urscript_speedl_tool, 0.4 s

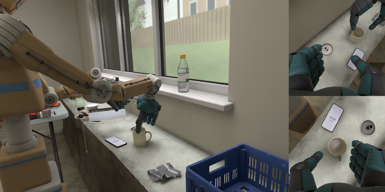R -34 411 1098, -25 94 22, 39 -11 91, 95, tips 0 -62 181, 43 59 184, 14 59 184, -14 59 184, -43 59 184. L -191 344 1304, 55 82 -18, -28 -2 -96, 96, tips 0 62 181, 43 -59 184, 14 -59 184, -14 -59 184, -43 -59 184. Camera 547, -1 22 98, 100 6 0

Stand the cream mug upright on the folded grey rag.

speedl(in_tool([0.006, 0.000, 0.099, 0.00, 0.00, 0.00]), a=5) # right
rq_move(98) # right
set_thumb([0.000, 0.000, 0.000]) # right
set_index([0.000, 0.000, 0.000]) # right
set_middle([0.000, 0.000, 0.000]) # right
set_ring([0.000, 0.000, 0.000]) # right
set_little([0.000, 0.000, 0.000]) # right
speedl(in_tool([0.001, 0.001, 0.001, 0.00, 0.00, 0.00]), a=5) # left
rq_move(99) # left
set_thumb([0.000, 0.000, 0.000]) # left
set_index([0.000, 0.000, 0.000]) # left
set_middle([0.000, 0.000, 0.000]) # left
set_ring([0.000, 0.000, 0.000]) # left
set_little([0.000, 0.000, 0.000]) # left
